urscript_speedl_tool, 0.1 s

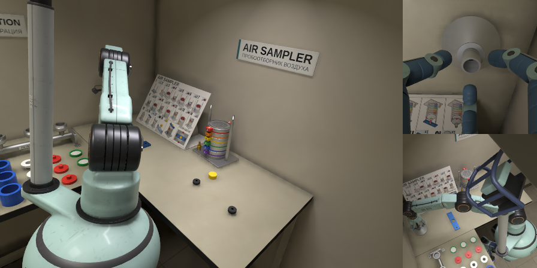R -415 482 1192, 0 100 0, -30 0 95, 46, tips 0 -31 146, 27 16 147, -27 15 147. Base. Camera 586, 4 43 90, 99 -10 0

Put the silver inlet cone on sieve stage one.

speedl(in_tool([-0.030, 0.020, 0.064, 0.00, 0.00, 0.00]), a=5)
rq_move(172)
set_thumb([0.000, 0.000, 0.000])
set_index([0.000, 0.000, 0.000])
set_middle([0.000, 0.000, 0.000])
set_base([0.000, 0.000, 0.00])
